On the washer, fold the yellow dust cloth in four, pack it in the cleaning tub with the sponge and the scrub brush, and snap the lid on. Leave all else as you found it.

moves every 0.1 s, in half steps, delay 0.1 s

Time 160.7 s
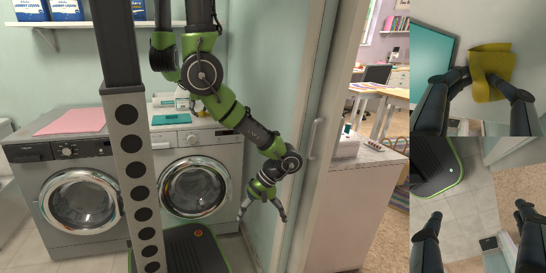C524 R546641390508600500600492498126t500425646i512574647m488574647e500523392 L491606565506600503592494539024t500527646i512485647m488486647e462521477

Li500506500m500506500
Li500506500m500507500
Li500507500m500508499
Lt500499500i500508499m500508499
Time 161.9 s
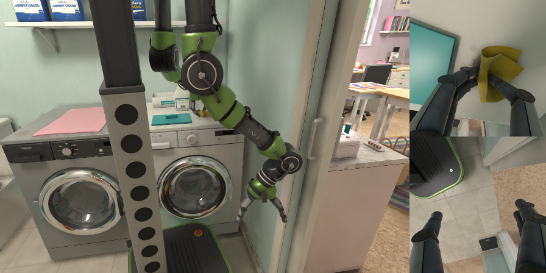C524 R546641390508600500600492498126t500425646i512574647m488574647e500523392 L491606565505600503592494539007t500523644i512498646m488500646e462521477

hold
hold
L499504498
L499500498500500500500
L497494497500500497500
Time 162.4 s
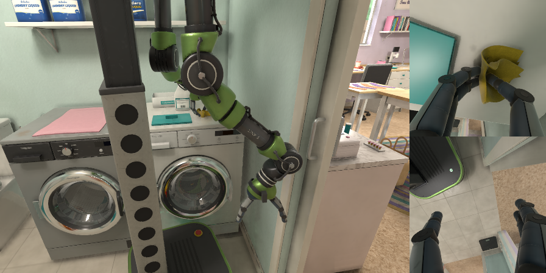C524 R546641390508600500600492498126t500425646i512574647m488574647e500523392 L491606565505600502592494539006t500522644i512499645m488500646e462521476

L497488497502500496500
L496480498503500495500m500505498
L496472498505500493500
L495470497505500490500
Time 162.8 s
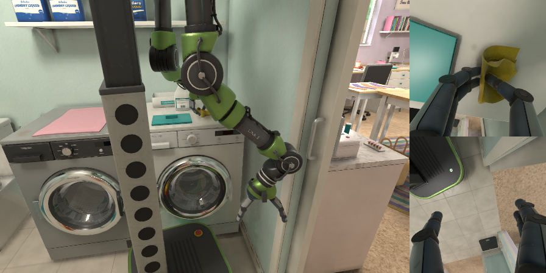C524 R546641390508600500600492498126t500425646i512574647m488574647e500523392 L491603564507600503592492539003t500521643i512500645m488501645e462520474

L495468497505502488500
L492470497504502486500i500503499m500504498
L492470497505504485500
L490470495505504485500t500496499
